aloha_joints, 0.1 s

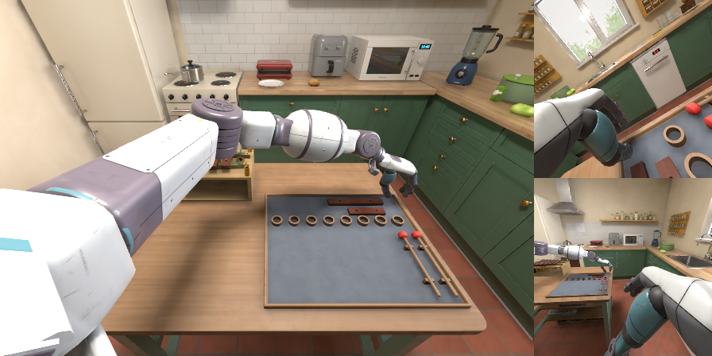R joints 14 58 64 111 117 -102 3, 401 -551 1152, -7 55 -83, 92 36 15, 119, tips 21 -13 152, 30 130 154, 6 130 155. L joints 113 34 -99 71 110 -26 -26, 947 76 861, 17 -19 -97, -64 73 -26, 31, tips 21 -32 153, 34 -84 155, 9 -84 155. Torso joints 406. Base. Head 40 38. Camera 212 56 1370, 60 51 -61, 65 -76 0
[1.972, 0.595, -1.732, 1.240, 1.914, -0.456, -0.450, 0.26, 0.021, -0.032, 0.153, 0.034, -0.084, 0.155, 0.009, -0.084, 0.155, 0.236, 1.012, 1.114, 1.939, 2.034, -1.773, 0.053, 1.00, 0.021, -0.013, 0.152, 0.030, 0.130, 0.154, 0.006, 0.130, 0.155, 0.406, 0.000, 0.000, 0.000, 0.705, 0.662]

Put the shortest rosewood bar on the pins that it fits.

[1.968, 0.593, -1.732, 1.237, 1.912, -0.453, -0.451, 0.27, 0.021, -0.032, 0.153, 0.034, -0.084, 0.155, 0.009, -0.084, 0.155, 0.236, 1.012, 1.113, 1.938, 2.034, -1.773, 0.053, 1.00, 0.021, -0.013, 0.152, 0.030, 0.130, 0.154, 0.006, 0.130, 0.155, 0.406, 0.000, 0.000, 0.000, 0.705, 0.662]
